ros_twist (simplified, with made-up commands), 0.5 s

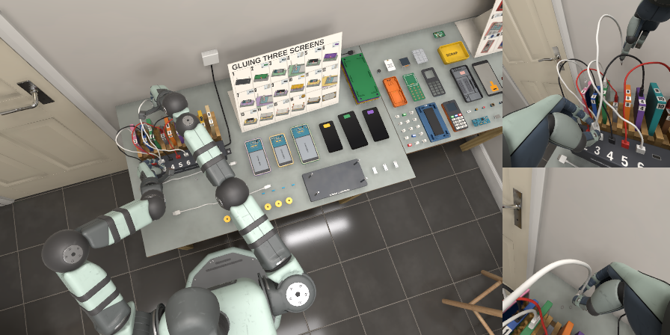R 734 42 245, 2 39 -92, 100 -1 2, 1, tips 13 30 105, 14 49 105, 6 38 53, -8 36 47. L 558 82 175, 43 -44 -79, -71 -70 0, 5, tips 13 -27 104, 14 -50 105, 6 -38 53, -8 -36 47. Base. Camera 184 -106 1253, 25 -10 -96, -28 -96 2

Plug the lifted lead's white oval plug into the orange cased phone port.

right_twist: {linear: {x: 0.000, y: 0.001, z: -0.023}, angular: {x: -0.01, y: 0.01, z: 0.00}}
right_gripper: {position: 0.000}
right_thumb: {thumb_x: 0.000, thumb_y: 0.000, thumb_z: 0.000}
right_index: {index_x: 0.000, index_y: 0.000, index_z: 0.000}
right_middle: {middle_x: 0.000, middle_y: 0.000, middle_z: 0.000}
right_ring: {ring_x: 0.000, ring_y: 0.000, ring_z: 0.000}
left_twist: {linear: {x: -0.001, y: 0.002, z: -0.011}, angular: {x: 0.00, y: 0.00, z: 0.00}}
left_gripper: {position: 0.000}
left_thumb: {thumb_x: 0.000, thumb_y: 0.000, thumb_z: 0.000}
left_index: {index_x: 0.000, index_y: 0.000, index_z: 0.000}
left_middle: {middle_x: 0.000, middle_y: 0.000, middle_z: 0.000}
left_ring: {ring_x: 0.000, ring_y: 0.000, ring_z: 0.000}
cmd_vel: {linear: {x: 0.000, y: 0.000}, angular: {z: 0.000}}
